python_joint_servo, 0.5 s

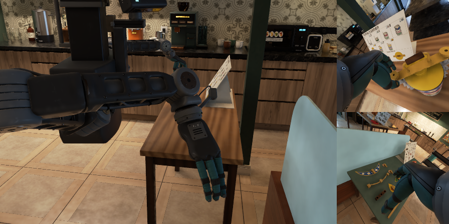R joints 30 118 -15 138 -97 90 -65, 362 -445 1053, 13 5 -99, 26 -96 -1, 96, tips 15 -12 123, 21 106 124, 4 106 125, -13 107 122. L joints 68 116 -72 92 96 -52 5, 349 750 980, 0 0 -100, -90 -44 0, 34, tips 15 -22 125, 24 -72 125, 6 -71 125, -10 -41 61. Torso joints 416. Base. Camera 262 -990 1438, 1 93 -38, 100 -1 0
right.servo_j([0.529, 2.065, -0.270, 2.410, -1.698, 1.571, -1.137])
right.gripper.move(0.096)
right.move_thumb(0.015, -0.012, 0.123)
right.move_index(0.021, 0.106, 0.124)
right.move_middle(0.004, 0.106, 0.125)
right.move_ring(-0.013, 0.107, 0.122)
left.servo_j([1.188, 2.020, -1.249, 1.599, 1.683, -0.900, 0.079])
left.gripper.move(0.034)
left.move_thumb(0.015, -0.022, 0.125)
left.move_index(0.024, -0.072, 0.125)
left.move_middle(0.006, -0.071, 0.125)
left.move_ring(-0.010, -0.041, 0.061)
torso.move(0.416)
base.move(0.000, 0.000, 0.000)

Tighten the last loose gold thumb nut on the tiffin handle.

right.servo_j([0.528, 2.065, -0.265, 2.408, -1.695, 1.573, -1.139])
left.servo_j([1.044, 1.920, -1.084, 1.708, 1.130, -1.310, 1.271])
left.move_index(0.024, -0.071, 0.125)
left.move_ring(-0.010, -0.040, 0.065)
torso.move(0.415)
